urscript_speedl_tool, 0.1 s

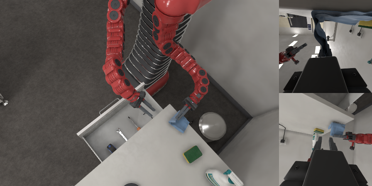R 165 1072 290, 72 57 -40, 46 3 88, 25. L 330 1132 278, -67 -6 -74, 72 14 -68, 2. Camera 1395, 9 93 35, 100 -9 0

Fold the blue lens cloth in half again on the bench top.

speedl(in_tool([0.000, 0.000, 0.000, 0.00, 0.00, 0.00]), a=5) # right
rq_move(176) # right
speedl(in_tool([0.002, 0.063, -0.002, -0.01, -0.04, -0.69]), a=5) # left
rq_move(241) # left
